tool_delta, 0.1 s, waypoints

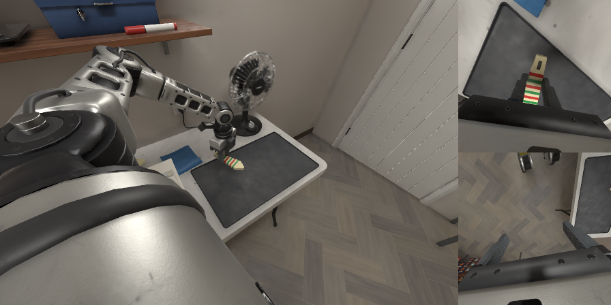R 338 133 56, 0 100 0, -66 0 75, 110. L -21 502 464, 0 100 0, 54 0 84, 30. Base. Head 49 46. Camera 1334, 0 72 70, 100 0 0

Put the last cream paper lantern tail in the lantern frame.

R500500500 L508495500500500501470 B500500500 E500500
